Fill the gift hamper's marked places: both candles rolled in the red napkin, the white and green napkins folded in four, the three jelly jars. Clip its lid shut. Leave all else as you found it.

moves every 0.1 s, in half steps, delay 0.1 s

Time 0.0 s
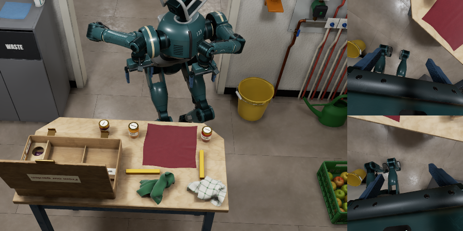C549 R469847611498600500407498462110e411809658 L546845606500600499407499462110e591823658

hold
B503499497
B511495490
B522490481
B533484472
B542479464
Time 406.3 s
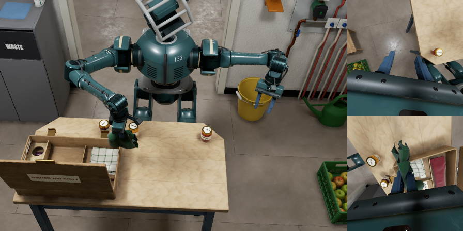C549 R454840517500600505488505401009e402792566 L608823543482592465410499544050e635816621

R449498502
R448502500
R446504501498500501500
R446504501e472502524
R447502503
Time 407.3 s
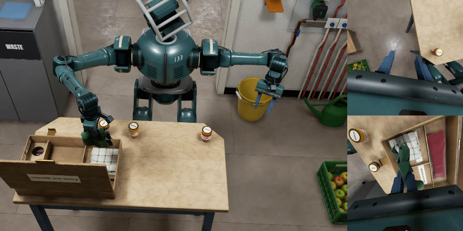C549 R425840518500600504488504401009e387797577 L608823543482592465410499544050e635816621

R446500501
R446502501498498501500e483502523
R446504501e483504523
R445504502e483506520
R445504502e485506519
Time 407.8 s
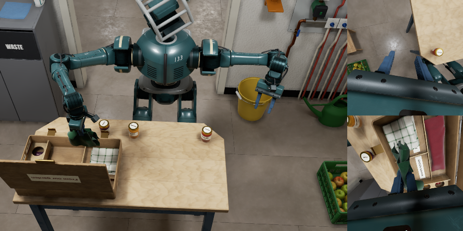C549 R411841519500600503489503401009e381799583 L608823543482592465410499544050e635816621

R446504504
R448504505
R453512505
R454520504498500501500
R455522501
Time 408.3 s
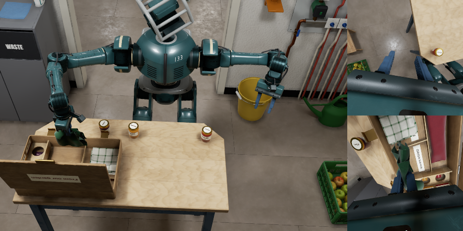C549 R397843520500600503489503401009e378801588 L608823543482592465410499544050e635816621

R454522499498500501500
R457522500
R462522505498500501500
R478530505
R494540506
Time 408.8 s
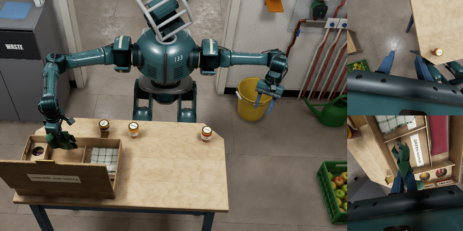C549 R385850520499600502489501401009e375805591 L608823543482592465410499544050e635816621

R498546505
R499544507e494508510
R500536513499500498500
R502526521
R501522527
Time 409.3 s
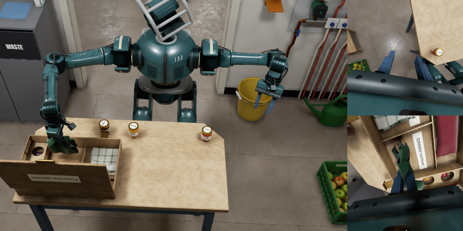C549 R385861523499600501489501401009e373808594 L608823543482592465410499544050e635816621

R500518525
R501510515
hold
R500500500
hold
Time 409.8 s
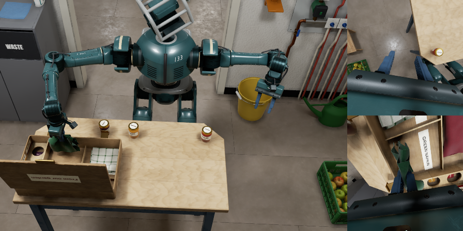C549 R385864527500600501489501401009e371810599 L608823543482592465410499544050e635816621

hold
hold
hold
hold
hold
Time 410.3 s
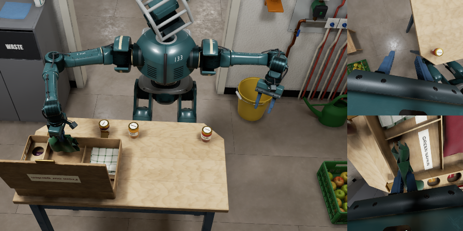C549 R385864527500600501489501401009e371810599 L608823543482592465410499544050e635816621

R497508499
R494516501
R494520501
R493520499
R493518499
R493520499
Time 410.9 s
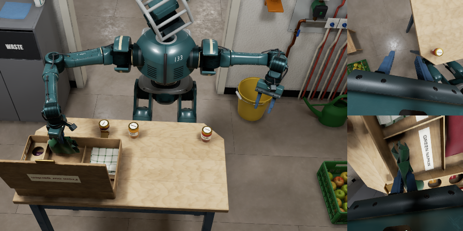C549 R384868527500600501490501401009e370811599 L608823543482592465410499544050e635816621

R495520496
R497520490
R499518489
R500518491
R500518491
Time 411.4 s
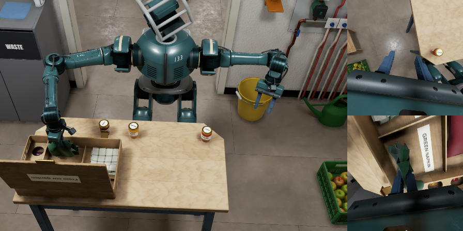C549 R383873526500600501489501401009e371812598 L608823543482592465410499544050e635816621

R500518491
R501518488
R501518486
R500520482
R498520483
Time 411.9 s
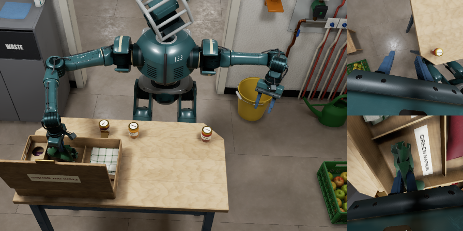C549 R383879522500600501490501401009e373814593 L608823543482592465410499544050e635816621

R498520483
R500520482e511496478
R501518481e511498478
R502514483
R500514487
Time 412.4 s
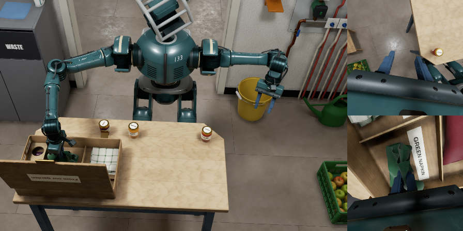C549 R383883518500600501489501401009e375814589 L608823543482592465410499544050e635816621

R500512487
R499512485
R500512487
R500506491
R499502498
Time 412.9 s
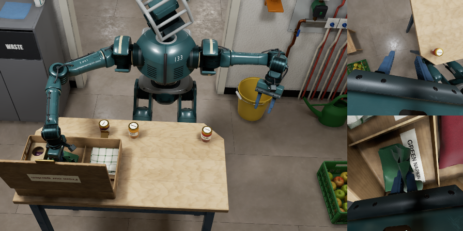C549 R383887514500600501490501401009e377815585 L608823543482592465410499544050e635816621

hold
hold
R502506499500496500500
R502510499500494500500
R502512499500492500500
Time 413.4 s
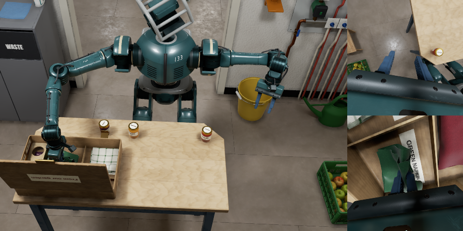C549 R383888513500600501491501400009e377816585 L608823543482592465410499544050e635816621

R502512499500492500500
R504514498498492501500
R504514500498492501500
R504512503500492500500
R502510504500494500500
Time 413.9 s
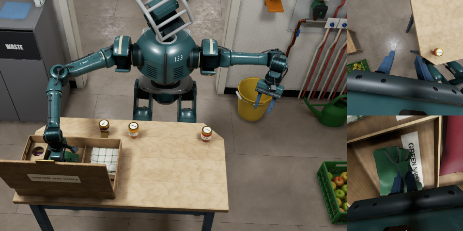C549 R383891513499600500498500400009e378817584 L608823543482592465410499544050e635816621

R501508502
R500504500500498500500
hold
hold
R500500500500500500507
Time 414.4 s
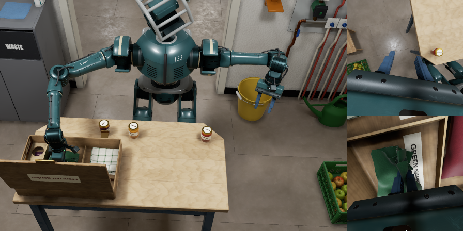C549 R384893514499600500502500400009e378818584 L608823543482592465410499544050e635816621

R498502501498500501515
R498502501498500501504
R498502501500502500511
R500500496
R500500491500500500519
R500500491
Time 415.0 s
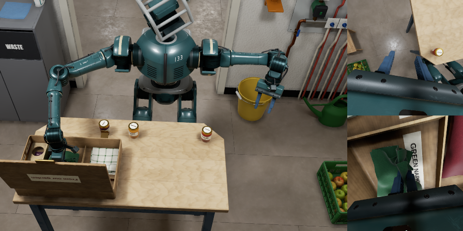C549 R383893513499600500501500400016e378818584 L608823543482592465410499544050e635816621

R502500490500500500510
R502500490
R501500493500500500507
R501500493
R501500493500500500508
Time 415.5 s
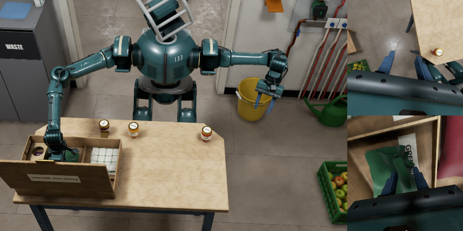C549 R383893511499600500501500400042e379818582 L608823543482592465410499544050e635816621

R500498491
R500498491500500500507
R501500493
R501500493500500500507
R500498491
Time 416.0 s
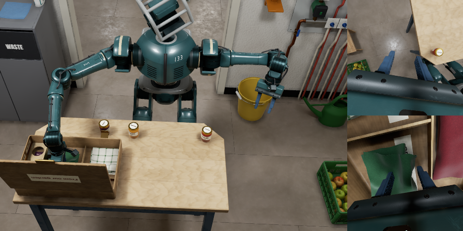C549 R384893509499600500501500400057e381818580 L608823543482592465410499544050e635816621

R500498491
hold
hold
hold
R499488498
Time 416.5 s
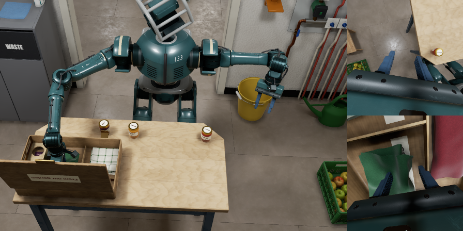C549 R384892507499600500501500400064e382818579 L608823543482592465410499544050e635816621

R500476496
R499470494
R498466496500500500505e502480499
R496456502
R496446509
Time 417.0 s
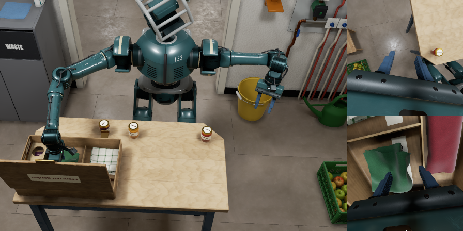C549 R383885506499600500501500400069e382816579 L608823543482592466410499544050e635816621

R496444514500502500500
R498444513500504500500
R499444512
R500444513500502500500
R500442513500502500504
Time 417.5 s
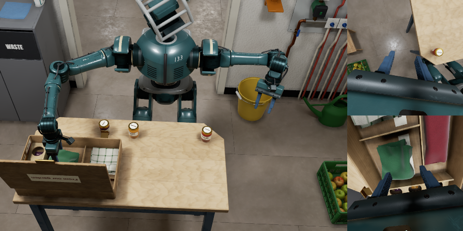C549 R383870510499600499499499400069e379810583 L608823543482592465410499544050e635816621

R497446511
R498468505
R499490503500502500497
R500500500
hold
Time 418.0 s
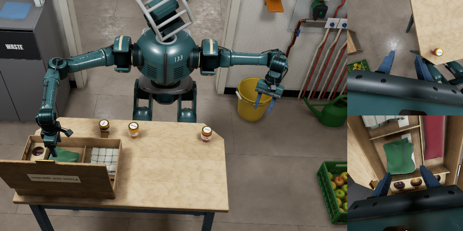C549 R382861512499600499498499400070e378807586 L608823543482592465410499544050e635816621

hold
hold
R506520503497500499490e495500507
R511540508496500500480
R512548510495500498500
R512548510493498499488
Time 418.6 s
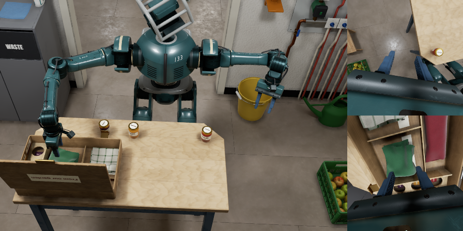C549 R384866513499600497498497400050e377808587 L608823543482592465410499544050e635816621

R512544510493500499500
R514544509493500499489
R511546508494500501500
R511546508494500501500
R508544507
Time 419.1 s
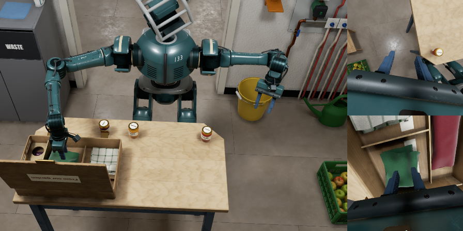C549 R387879515499600491498491400030e374813592 L608823543482592465410499544050e635816621

R506544503
R505544502e503504494
R504540500
R503522501
R501508502
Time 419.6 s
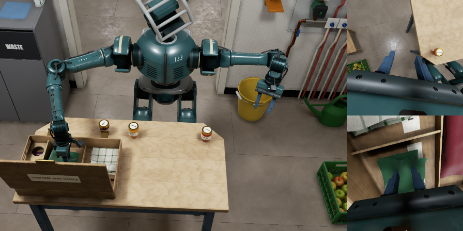C549 R389890516499599490498490401030e374815591 L608823543482592465410499544050e635816621

hold
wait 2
R500504500
R501506502
R501508502
R498510501
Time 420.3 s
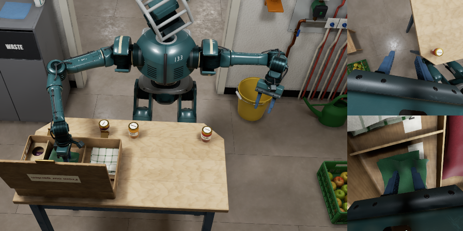C549 R389891516499599490498489401030e374816591 L608823543482592465410499544050e635816621

R498510501
R500510500
R500510500
R500510500
R500510500
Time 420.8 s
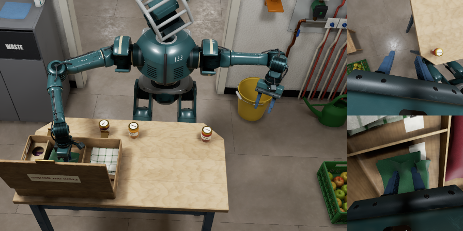C549 R389894516499599489498489401030e374817591 L608823543482592465410499544050e635816621

R500500500
hold
hold
hold
hold
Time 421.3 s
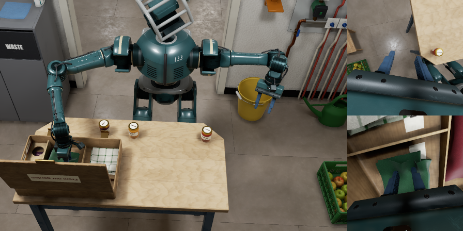C549 R389894516499599490498490401030e374817591 L608823543482592465410499544050e635816621

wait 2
R502502499498500501507
R500502496
R501502493500500500513
R501502493
R499502494500500500507
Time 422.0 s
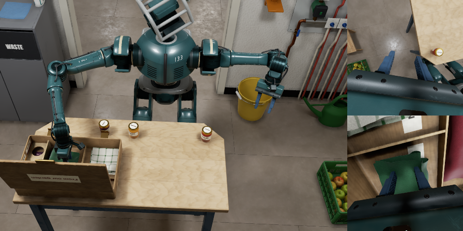C549 R389893515499599489498489401044e374817590 L608823543482592465410499544050e635816621

R500502491
R501502493500500500507
R500500491
R500500491499500498506
R500500491
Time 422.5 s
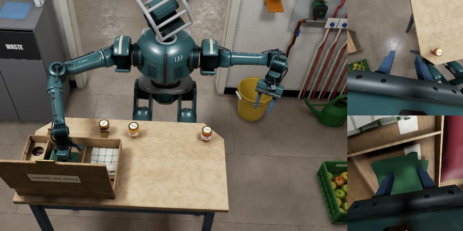C549 R389893513499599489498489401063e375817588 L608823543482592465410499544050e635816621

R501502493500500500507
R501502493
R499502494
R500502496
hold
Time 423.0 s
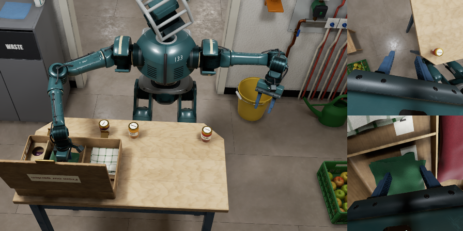C549 R389893511499599489498489401070e376817587 L608823543482592465410499544050e635816621

hold
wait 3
R497490499
R496478500
R496472500503500501500
R496470500
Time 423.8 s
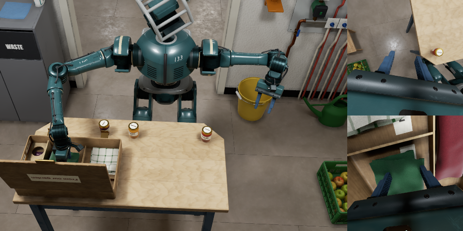C549 R388890511499599489498489401070e376816587 L608823543482592465410499544050e635816621

R496460505504502500500
R493446508
R496440509504502500500
R498440510504502500505e498478505
R500440509504502500500e500476504
